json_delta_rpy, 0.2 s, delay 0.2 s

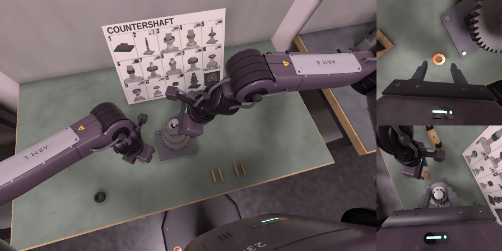R 420 67 1050, 17 47 -86, 94 -35 0, 41. L 389 200 905, 0 -1 -100, -62 -79 1, 59. Base. Camera 222 103 1577, 33 -13 -94, -26 -96 5

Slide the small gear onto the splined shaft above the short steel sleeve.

{"right": {"position": {"x": -0.3, "y": 0.0, "z": -3.9}, "grip": 0.01}}
